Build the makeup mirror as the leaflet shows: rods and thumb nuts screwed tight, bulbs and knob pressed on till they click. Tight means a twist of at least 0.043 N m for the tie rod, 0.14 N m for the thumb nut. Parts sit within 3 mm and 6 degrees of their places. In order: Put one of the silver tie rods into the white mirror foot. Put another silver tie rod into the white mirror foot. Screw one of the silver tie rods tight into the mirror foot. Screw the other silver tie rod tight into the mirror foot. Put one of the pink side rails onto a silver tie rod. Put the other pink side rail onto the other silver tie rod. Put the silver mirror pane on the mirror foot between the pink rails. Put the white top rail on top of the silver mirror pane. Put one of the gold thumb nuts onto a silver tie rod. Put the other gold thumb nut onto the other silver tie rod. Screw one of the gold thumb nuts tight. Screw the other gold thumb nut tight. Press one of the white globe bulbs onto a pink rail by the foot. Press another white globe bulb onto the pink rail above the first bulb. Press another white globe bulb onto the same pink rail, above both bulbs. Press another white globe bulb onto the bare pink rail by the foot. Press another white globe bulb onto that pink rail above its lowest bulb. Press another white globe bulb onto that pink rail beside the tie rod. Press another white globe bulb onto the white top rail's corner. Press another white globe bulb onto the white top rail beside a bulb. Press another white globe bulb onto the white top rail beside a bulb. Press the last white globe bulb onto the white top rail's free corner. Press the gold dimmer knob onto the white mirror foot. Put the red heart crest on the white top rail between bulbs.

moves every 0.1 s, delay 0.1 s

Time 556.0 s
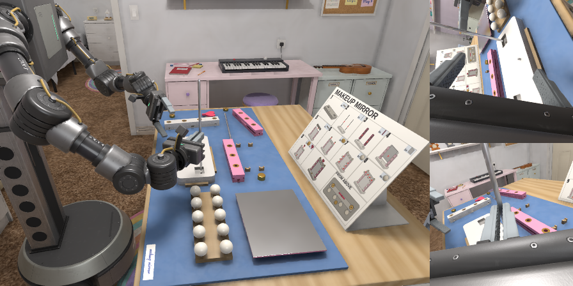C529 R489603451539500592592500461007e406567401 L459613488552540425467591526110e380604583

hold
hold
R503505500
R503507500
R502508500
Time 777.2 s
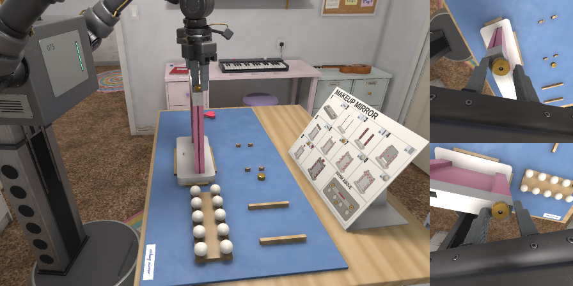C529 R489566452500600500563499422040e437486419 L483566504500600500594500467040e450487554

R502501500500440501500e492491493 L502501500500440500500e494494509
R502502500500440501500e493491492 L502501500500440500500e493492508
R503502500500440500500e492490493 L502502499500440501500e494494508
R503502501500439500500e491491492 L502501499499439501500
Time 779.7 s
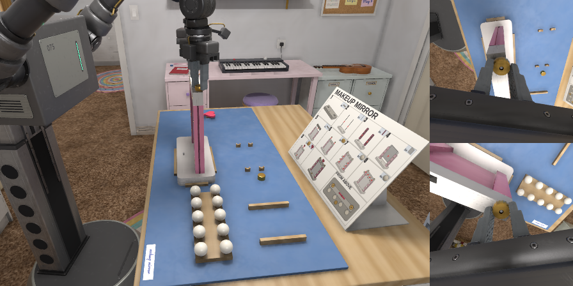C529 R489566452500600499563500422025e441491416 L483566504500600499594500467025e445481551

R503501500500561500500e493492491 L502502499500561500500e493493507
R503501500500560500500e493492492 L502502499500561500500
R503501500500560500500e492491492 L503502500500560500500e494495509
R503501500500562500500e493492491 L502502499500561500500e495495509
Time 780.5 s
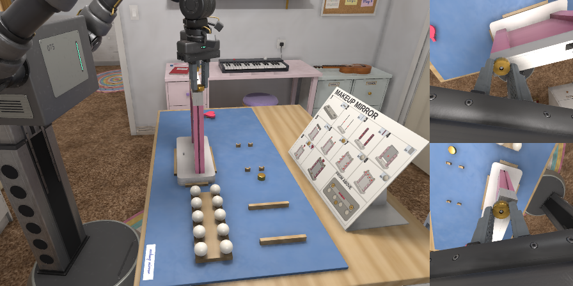C529 R489566452500600500413500450025e441491416 L483566504500600500452500412025e444480550

R503501499500562500500e493491491 L502502499500561500500
R503501499500561500500e493491491 L502502499500560500500e493493510
R503501499500561500500e493492490 L502502499500561500500
R503501499500561500500e493492492 L503502499500561500500e494494510
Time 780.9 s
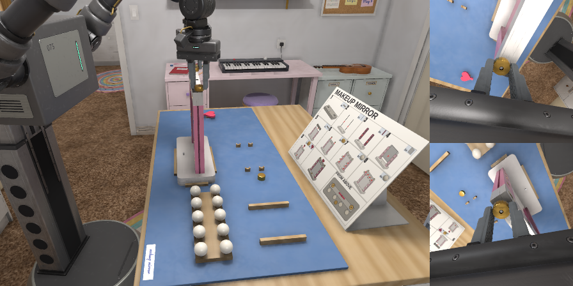C529 R489566452500600500406500535025e441491415 L483566504500600500402500481025e444480550

R503501499500560500500e492491492 L502502498500560500500e495495510
R503501500500561500500e494493491 L502502498500561500500
R503501500500560500500e494494491 L502502499500560500500e489489506
R503501499500551500500e494493491 L502502499500550500500
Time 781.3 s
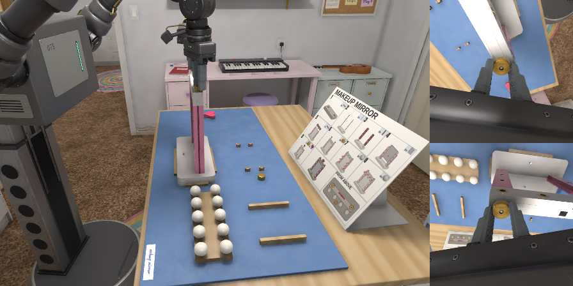C529 R489566452500600500465500594025e441491415 L483566504500600500422500562025e444480550

R503501499500538500515 L502502499500538500515
R503501500500521500500 L502502499500521500500
R503501500500508500500 L502502499500508500500
hold
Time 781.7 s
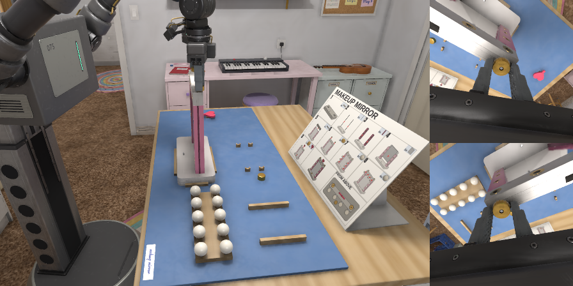C529 R489566452500600500511500599038e442492415 L483566504501600500457500590035e442479549

R502501501500498500500 L502501500500498500500
R502501501500486500500 L502501500500486501500
R502501500500472501500 L502501500500472501500
R502502500500457501500e487483497 L502501499500457500500
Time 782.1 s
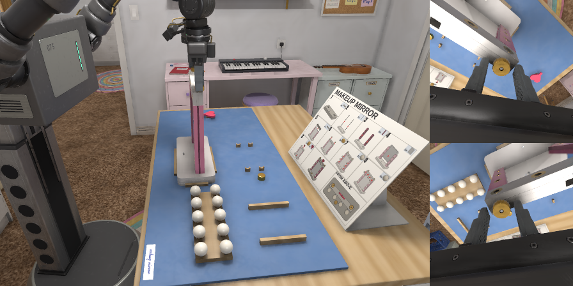C529 R489566452501600500498500600040e441492415 L483566504500600500447500585040e443479549

R502502500500446500500 L502501499500446500500
R502502500500441500500 L502501499500441500500
R502502501500440500500e484481500 L502501500500439500500
R503501500500439500500e485483499 L502501500500439500500
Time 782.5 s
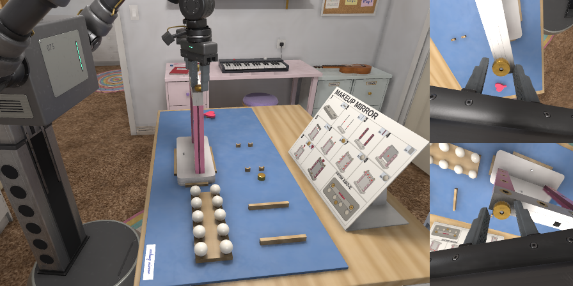C529 R489566452500600500430500571040e439488416 L483566504500600500403500524040e446482551

R502500500500440501500e489488495 L502501500500440500500
R502500500500440500500 L502501499500439500500
R502502500500439500500e491490494 L502501499500439500500e501501511
R502502500500439500500e493492493 L502501499500439500500e497498509
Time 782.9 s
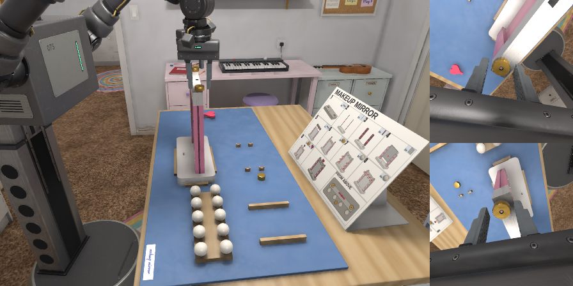C529 R489566452500600500400500493040e437486418 L483566504500600500419500441040e449486554

R503501500500439500500e494493493 L502501499500439500500e495495508
R503501500500439500500 L502501499500439501500e494493507
R502501500500439500500e491490494 L502501499500439501500e494493507
R502501500500439500500e493493492 L502501499500439500500e495495508
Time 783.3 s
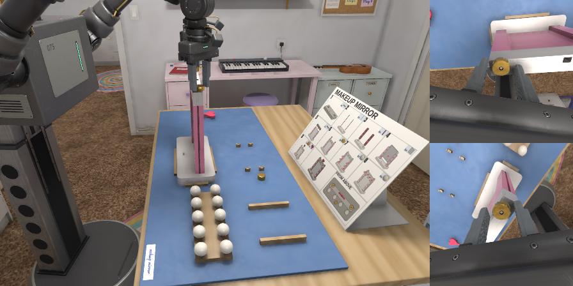C529 R489566452500600500441500419040e437486419 L483566504500600500492500400040e450487554

R503502500500439500500e493493492 L502502499500439500500e494494508
R503502500500439500500e492491493 L503502499500439500500e495494509
R502501500500439500500e491490494 L502502500500439500500e494492508
R502501500500440500500e492491493 L502501500500439501500e495494508
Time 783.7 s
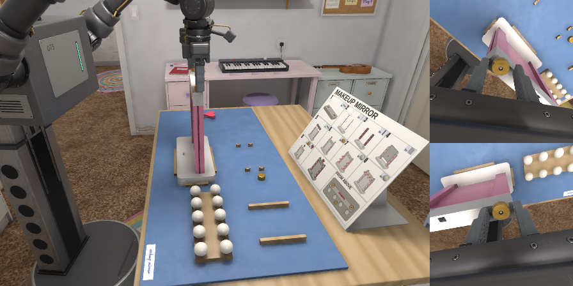C529 R489566452500600500524500403040e437486419 L483566504500600500571500430040e450488554

R502501500500440500500e493492492 L501501499500440501500e493492507
R502501500500440500500e492491492 L502501499500440500500e495494508
R502502499500439500500e491490493 L502502499500439500500e493492508
R502502500500439500500e491490493 L502502500500439500500
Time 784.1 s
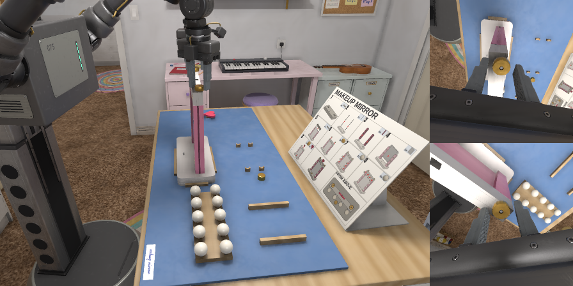C529 R489566452501600500589499455040e437486418 L483566504500600500600500508040e450487554

R503501500500438500500e493492493 L502501500500439501500e494493508
R503501500500439500500e492491493 L503501500500438501500e495495508
R503501500500441501460e491490494 L503501499500440500460
R502501500500450501500 L502501499500450500500
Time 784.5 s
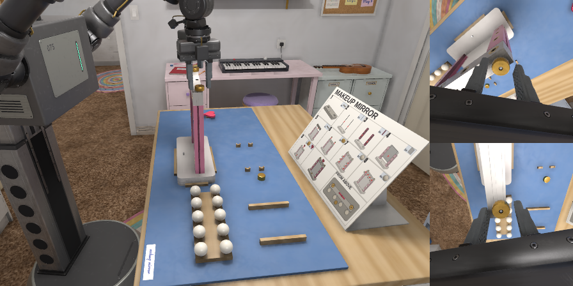C529 R489566452501600500592499539040e437486418 L483566504500600500558500582040e450488554

R502501501500461500500 L502501500500462500500e493492508
R502502501500479500500 L502501500500479500500
R502502500500492500500 L501501499500492500500
R502502500
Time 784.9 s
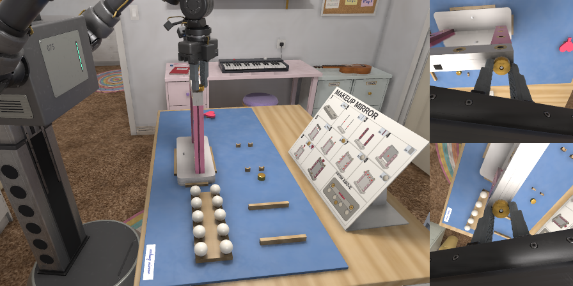C529 R489566452501600500565499576025e435484419 L483566504501600500516500599025e451488554

hold
hold
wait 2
R502502500500506500500 L502501499500506501500
R502502500500514500500 L502501499500513501500
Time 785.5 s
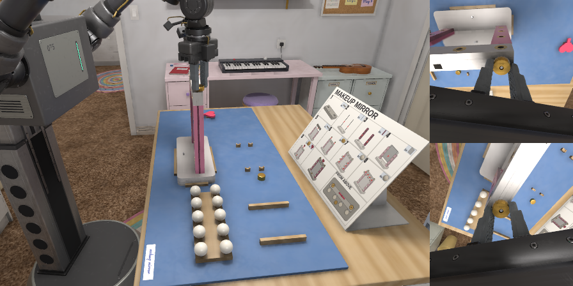C529 R489566452501600500565499576025e435484419 L483566504501600500516500599025e451488554

R502502500500521500500 L502502499500521500500
R502502500500526500500 L502502499500525500500e489488507
R502502500500528501500 L502502499500528500500
R502502500500529501500 L501501499500529500500
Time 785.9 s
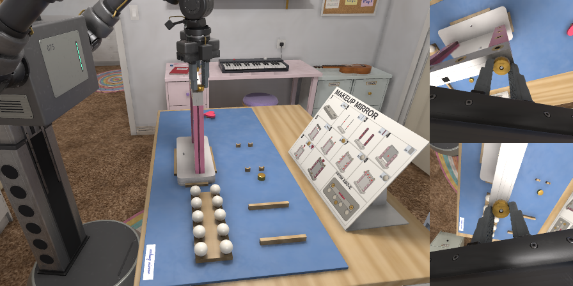C529 R489566452501600500585499553025e436485418 L483566504500600500545500589025e450487554

R502502500500529500500 L501501500500528500500
R502502501500529500500 L502501500500528501500
R502502501500529500500 L502502499500528500500e489487505
R502502501500529500500 L502502499500528500500
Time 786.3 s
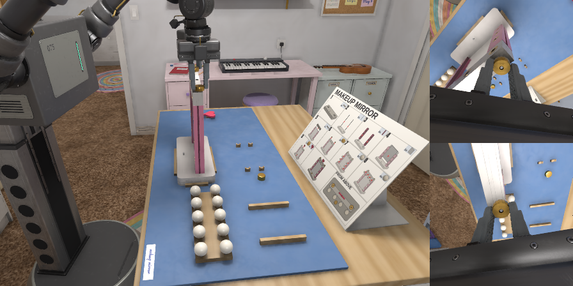C529 R489566451501600500599499515025e438487417 L483566504500600500577500564025e448485553

R503502500500529500500 L502502500500528500500
R503502501501529501500 L502502500500529500500
R503502500501529501500 L502501500500528500500
R503502500500528500500 L502501500500527500500
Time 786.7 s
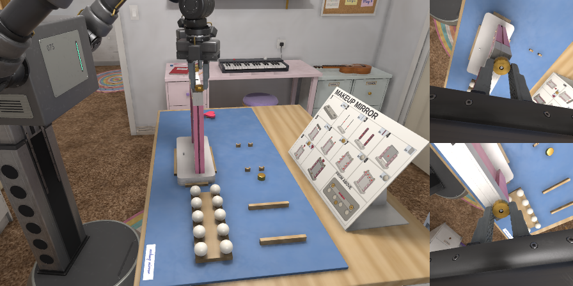C529 R489566452500600500597500474025e440489416 L483566504500600499596500528025e447483552

R503502500500522500500 L502501500500521500500
R503502500500515500500 L502501500500515500500
R503502500500511500500 L502501500500511500500e489489504
R503502500500510500500 L502501500500510500500
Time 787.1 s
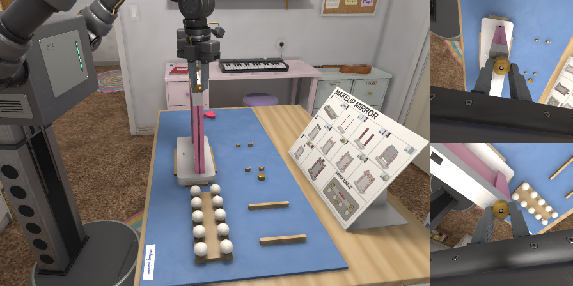C529 R489566452500600500586500449025e441491416 L483566504500600499600500501025e446482552

R503502500500510500500e492490494 L502501500501509500500
R504502500500510500500 L503501500501509500500
R503501500500510500500 L503501500500510500500
R504501500500511500500 L503501500500510500500
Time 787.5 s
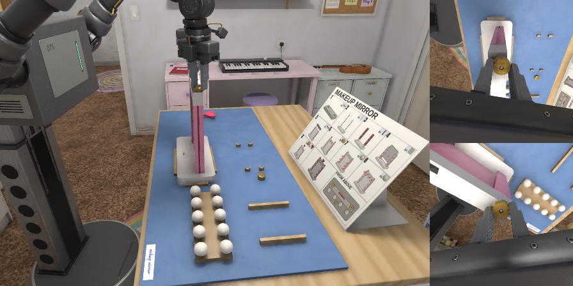C529 R489566452500600500578500438025e440491416 L483566504500600500599500488025e445481551

R504502500500511500500 L503501500500510500500
R503502500500511500500 L502501500500510500500
R503501500500498500500 L502501500500498500500
hold
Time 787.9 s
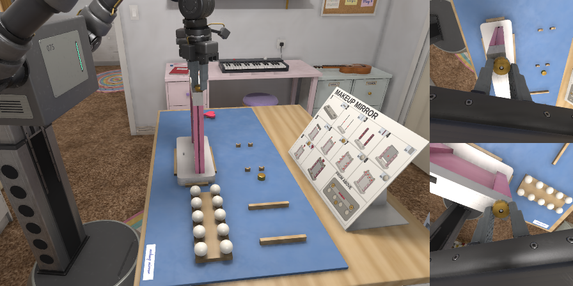C529 R489566452500600500570499429025e441491415 L483566504500600500597500475025e444481551

hold
hold
hold
L502501500500506500500
L502501500500513500500
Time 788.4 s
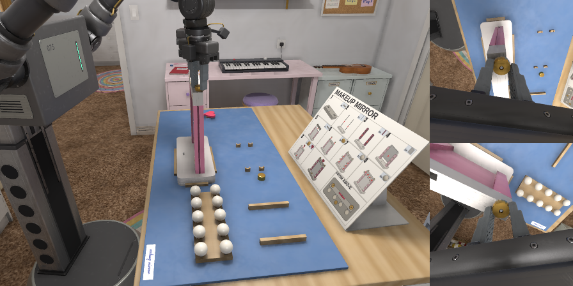C529 R489566452500600500573500432025e441491415 L483566504500600500598500480025e445481551

L503502500500521500500
L503502500500526500500e493494507
L503502500500522500500
L503502500500515500500
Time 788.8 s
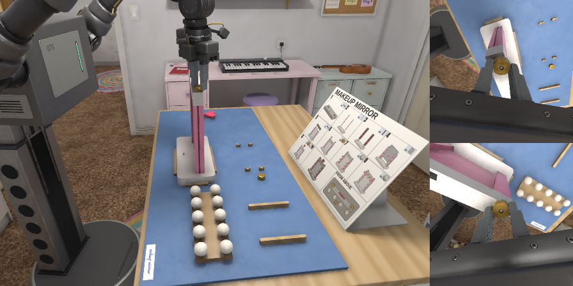C529 R489566452500600500574500432025e441491415 L483566504500600499590500456025e444481551

L503502500500511500500
L503502500500510500500
R503501500500500500500 L503502500500500500500
hold
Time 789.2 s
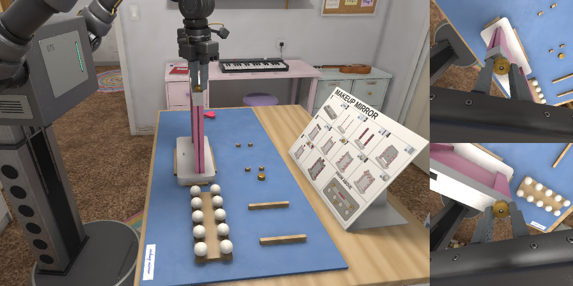C529 R489566452500600500574500432025e441491416 L483566504500600499580500441025e444481551

hold
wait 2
R503501500500500500525
R503500500
hold
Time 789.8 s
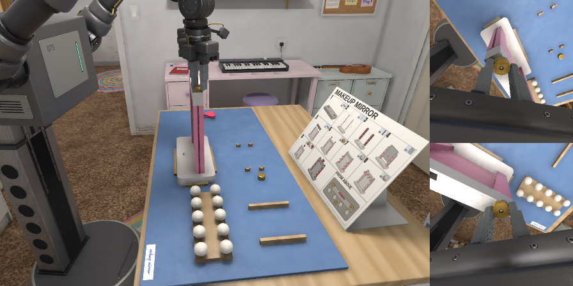C529 R489566452500600500574500432025e441491415 L483566504500600499582500443025e444481551

R503499501
R503494501
R504487500e486482499
R503485500e483478501
